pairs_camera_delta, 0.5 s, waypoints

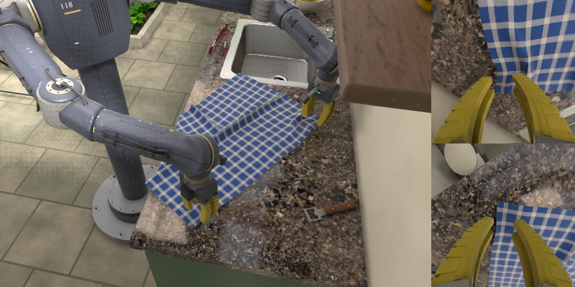R -43 185 924, 0 68 73, -70 -52 49, 39. L 354 -93 1184, 0 68 73, -68 -53 50, 39. Camera 837, 0 -68 -73

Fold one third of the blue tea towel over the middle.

R: position x=+0 y=+24 z=+20 rotation rx=-0.1 ry=+0.0 rz=+0.0 grip=-1 | L: position x=+1 y=+21 z=+22 rotation rx=-0.2 ry=+3.6 rz=+4.0 grip=-1
